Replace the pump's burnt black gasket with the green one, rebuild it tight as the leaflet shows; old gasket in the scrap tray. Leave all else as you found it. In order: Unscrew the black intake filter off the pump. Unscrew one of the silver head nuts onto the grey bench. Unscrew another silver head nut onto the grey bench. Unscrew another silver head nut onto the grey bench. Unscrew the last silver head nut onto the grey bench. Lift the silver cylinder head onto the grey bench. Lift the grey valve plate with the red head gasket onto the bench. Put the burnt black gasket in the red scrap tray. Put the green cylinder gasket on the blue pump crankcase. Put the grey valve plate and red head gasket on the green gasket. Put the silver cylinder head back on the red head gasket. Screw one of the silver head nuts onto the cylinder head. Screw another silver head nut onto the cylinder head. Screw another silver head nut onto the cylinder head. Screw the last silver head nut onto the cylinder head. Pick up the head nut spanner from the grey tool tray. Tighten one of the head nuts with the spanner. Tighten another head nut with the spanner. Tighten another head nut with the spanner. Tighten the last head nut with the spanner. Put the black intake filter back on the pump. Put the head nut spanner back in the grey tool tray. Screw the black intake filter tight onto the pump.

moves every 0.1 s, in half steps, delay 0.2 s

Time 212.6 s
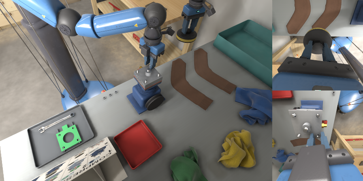C555 R516630374500600500443500582023e438585387 L567624429500600500407500463036e495577460

R498500501500500500500
hold
hold
R498498501500474500500
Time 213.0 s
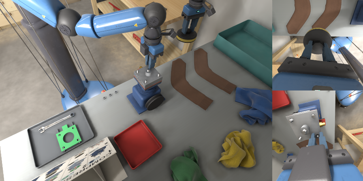C555 R516630374500600500449500586013e438585387 L567624428500600500407500463036e495577460

R498498501500428500500
R498498501500398500500
R498498501500390500500
R498498501500390500500
